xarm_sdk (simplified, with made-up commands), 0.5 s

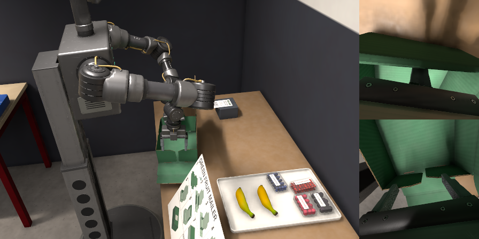R 345 -52 874, -4 1 -100, 97 -22 -4, 99. L 409 177 807, 18 -5 -98, 95 -23 19, 0. Base. Camera 167 -1257 1835, 15 82 -55, 98 -21 -5
right.set_servo_cartesian([345.0, -52.5, 874.5, -177.7, -0.1, 77.2])
right.set_gripper_position(765)
left.set_servo_cartesian([409.4, 176.7, 806.8, 169.0, 0.3, 76.3])
left.set_gripper_position(0)
base.move(0.0, 0.0, 0.0)

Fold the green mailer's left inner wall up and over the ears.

right.set_servo_cartesian([346.6, -53.5, 868.3, -177.3, 0.1, 77.1])
right.set_gripper_position(774)
left.set_servo_cartesian([410.7, 178.1, 792.1, 169.1, 0.0, 76.4])
